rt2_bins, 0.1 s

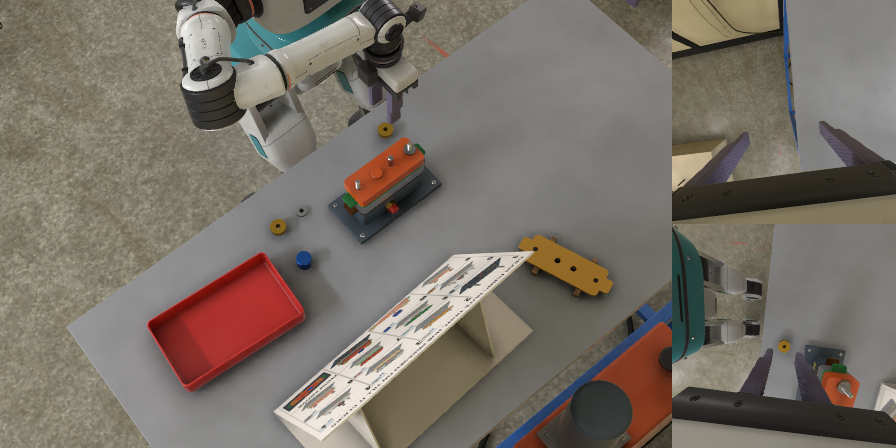R 336 -84 1009, 0 0 -100, 100 -5 0, 41. L 493 453 1059, 0 0 -100, 0 -100 0, 128. Base. Camera 1082 -727 2562, -36 24 -90, 65 76 -6

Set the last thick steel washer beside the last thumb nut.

0 131 127 143 128 127 128 181 128 128 128 128 128 128 0 128 128 128
